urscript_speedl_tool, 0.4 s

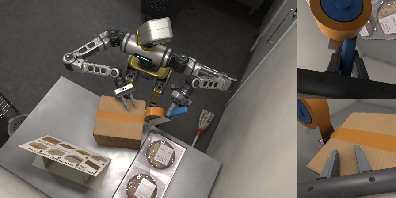R -3 1339 599, 43 39 -81, -88 0 -47, 33. L 205 1232 507, -51 47 -73, 74 67 -9, 22. Base. Camera 1562, 7 90 44, 100 -7 0

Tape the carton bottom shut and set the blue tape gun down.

speedl(in_tool([0.041, 0.016, -0.031, 0.00, 0.00, 0.00]), a=5) # right
rq_move(178) # right
speedl(in_tool([-0.030, -0.033, -0.033, 0.00, 0.00, 0.00]), a=5) # left
rq_move(226) # left
set_base([0.000, 0.000, 0.000])
